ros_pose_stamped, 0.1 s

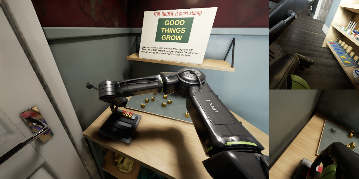R 541 -134 911, 16 14 -98, 66 -76 0, 8, tips 15 31 124, 15 64 125, 6 45 62, -10 43 56, -22 42 51. L -62 380 401, -65 51 -56, 66 75 -7, 96, tips 15 12 123, 21 -106 124, 4 -106 125, -13 -107 122, -28 -104 102. Base. Head -26 31. Camera 102 -39 1296, 77 -38 -51, -44 -90 0
right_pose: {position: {x: 0.5412, y: -0.1337, z: 0.9113}, orientation: {x: -0.932, y: -0.348, z: -0.099, w: 0.038}}
right_gripper: {position: 0.0080}
right_thumb: {thumb_x: 0.0149, thumb_y: 0.0314, thumb_z: 0.1239}
right_index: {index_x: 0.0155, index_y: 0.0637, index_z: 0.1247}
right_middle: {middle_x: 0.0064, middle_y: 0.0451, middle_z: 0.0624}
right_ring: {ring_x: -0.0100, ring_y: 0.0430, ring_z: 0.0560}
right_little: {little_x: -0.0219, little_y: 0.0418, little_z: 0.0510}
left_pose: {position: {x: -0.0618, y: 0.3804, z: 0.4006}, orientation: {x: -0.325, y: -0.822, z: -0.136, w: 0.447}}
left_gripper: {position: 0.0960}
left_thumb: {thumb_x: 0.0150, thumb_y: 0.0120, thumb_z: 0.1231}
left_index: {index_x: 0.0211, index_y: -0.1057, index_z: 0.1242}
left_middle: {middle_x: 0.0040, middle_y: -0.1062, middle_z: 0.1253}
left_ring: {ring_x: -0.0126, ring_y: -0.1069, ring_z: 0.1215}
left_little: {little_x: -0.0282, little_y: -0.1044, little_z: 0.1022}
base: {forward: 0.0000, left: 0.0000, turn_left: 0.000}
head: {pan: -0.452, tilt: 0.535}

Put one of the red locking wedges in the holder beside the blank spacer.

right_pose: {position: {x: 0.5418, y: -0.1335, z: 0.9043}, orientation: {x: -0.924, y: -0.368, z: -0.097, w: 0.040}}
right_gripper: {position: 0.0000}
right_thumb: {thumb_x: 0.0172, thumb_y: 0.0574, thumb_z: 0.1139}
right_index: {index_x: 0.0200, index_y: 0.0382, index_z: 0.1139}
right_middle: {middle_x: 0.0064, middle_y: 0.0449, middle_z: 0.0631}
right_ring: {ring_x: -0.0102, ring_y: 0.0433, ring_z: 0.0558}
right_little: {little_x: -0.0214, little_y: 0.0413, little_z: 0.0516}
left_pose: {position: {x: -0.0619, y: 0.3805, z: 0.4007}, orientation: {x: -0.325, y: -0.822, z: -0.136, w: 0.447}}
base: {forward: 0.0001, left: 0.0001, turn_left: 0.000}
